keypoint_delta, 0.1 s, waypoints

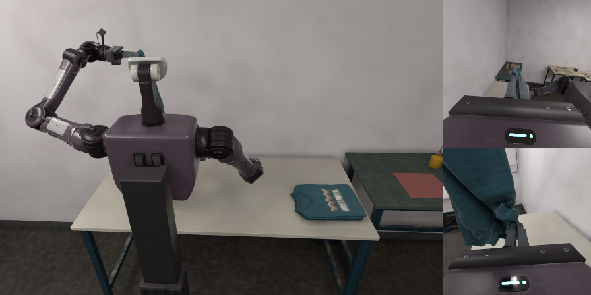R -228 837 1385, -97 16 16, 16 0 99, 3. L -378 275 1308, 100 9 2, 2 0 -100, 3. Base. Camera 1123, -1 50 87, 100 3 0

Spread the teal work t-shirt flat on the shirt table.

R562462487502509502500509493 L476524496500500508499500499 B500500500
